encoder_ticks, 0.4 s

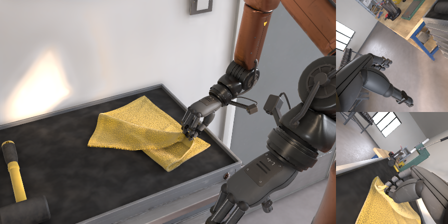R joints 81 34 -4 120 84 64 -172, 239 -483 1026, 43 7 -90, 89 13 44, 0, tips 14 37 102, 18 49 105, 3 47 104, -10 45 103. L joints -51 29 -10 114 -63 38 88, 424 -74 1230, 0 0 -100, -100 0 0, 81, tips 13 10 103, 18 -89 104, 3 -89 105, -11 -90 102. Torso joints 289. Camera 688 193 1661, -40 -72 -57, -88 47 2
2975,2429,2005,3413,3003,2771,85,0,14,37,102,18,49,105,3,47,104,-10,45,103,1468,2373,1938,3349,1333,2479,3049,81,13,10,103,18,-89,104,3,-89,105,-11,-90,102,289

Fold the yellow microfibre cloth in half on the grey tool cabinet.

3253,2531,2284,3366,2870,2667,86,0,15,45,98,17,41,102,3,45,103,-10,44,102,1468,2374,1938,3348,1332,2478,3050,81,13,10,103,18,-89,104,3,-89,105,-11,-90,102,289
